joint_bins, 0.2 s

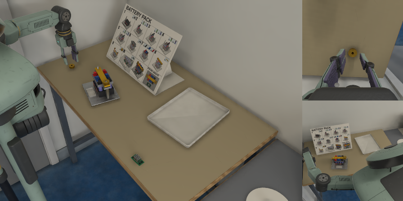R joints -76 106 101 78 71 82 -77, 704 365 52, 1 0 -100, -98 22 -1, 41. Torso joints 619. Base. Camera -98 -732 925, 60 44 -67, 59 -81 0

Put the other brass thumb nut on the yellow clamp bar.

128 126 129 130 129 126 127 88 128 128 128 128
